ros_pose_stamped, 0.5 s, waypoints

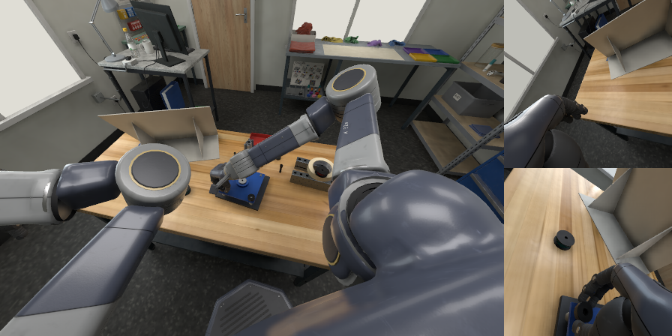R 491 -127 866, 0 -1 -100, 93 36 0, 24, tips 16 25 124, 25 63 126, 6 65 125, -10 42 56, -22 42 51. L 468 275 1120, 0 0 -100, -100 -1 0, 96, tips 15 12 123, 21 -106 124, 4 -106 125, -13 -107 122, -28 -104 102. Base. Head -30 50. Camera 101 -38 1437, 56 -32 -76, -50 -87 0
right_pose: {position: {x: 0.4910, y: -0.1274, z: 0.8661}, orientation: {x: 0.568, y: 0.823, z: -0.003, w: 0.001}}
right_gripper: {position: 0.0238}
right_thumb: {thumb_x: 0.0163, thumb_y: 0.0250, thumb_z: 0.1244}
right_index: {index_x: 0.0246, index_y: 0.0630, index_z: 0.1255}
right_middle: {middle_x: 0.0059, middle_y: 0.0647, middle_z: 0.1254}
right_ring: {ring_x: -0.0100, ring_y: 0.0415, ring_z: 0.0563}
right_little: {little_x: -0.0218, little_y: 0.0417, little_z: 0.0512}
left_pose: {position: {x: 0.4675, y: 0.2750, z: 1.1200}, orientation: {x: 0.711, y: -0.704, z: -0.001, w: 0.001}}
left_gripper: {position: 0.0960}
left_thumb: {thumb_x: 0.0151, thumb_y: 0.0120, thumb_z: 0.1231}
left_index: {index_x: 0.0211, index_y: -0.1057, index_z: 0.1242}
left_middle: {middle_x: 0.0040, middle_y: -0.1062, middle_z: 0.1253}
left_ring: {ring_x: -0.0125, ring_y: -0.1069, ring_z: 0.1215}
left_little: {little_x: -0.0281, little_y: -0.1044, little_z: 0.1022}
base: {forward: 0.0000, left: 0.0000, turn_left: 0.000}
head: {pan: -0.518, tilt: 0.866}

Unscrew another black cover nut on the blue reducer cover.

right_pose: {position: {x: 0.4929, y: -0.1295, z: 0.8655}, orientation: {x: 0.852, y: 0.523, z: -0.001, w: 0.004}}
right_gripper: {position: 0.0325}
right_thumb: {thumb_x: 0.0151, thumb_y: 0.0229, thumb_z: 0.1244}
right_index: {index_x: 0.0241, index_y: 0.0701, index_z: 0.1255}
right_middle: {middle_x: 0.0059, middle_y: 0.0699, middle_z: 0.1254}
right_ring: {ring_x: -0.0100, ring_y: 0.0404, ring_z: 0.0603}
right_little: {little_x: -0.0218, little_y: 0.0417, little_z: 0.0542}
left_pose: {position: {x: 0.4677, y: 0.2749, z: 1.1199}, orientation: {x: 0.707, y: -0.707, z: -0.001, w: 0.000}}
base: {forward: 0.0002, left: -0.0005, turn_left: 0.000}
head: {pan: -0.514, tilt: 0.864}
